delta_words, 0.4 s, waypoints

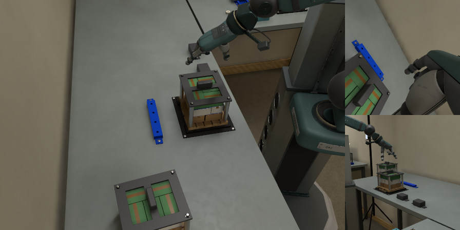R 101 536 738, -7 93 36, -98 0 -19, 72, tips 15 -12 123, 15 105 123, 7 44 74. Base. Camera 769, 0 72 69, 100 1 0

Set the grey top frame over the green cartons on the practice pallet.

done
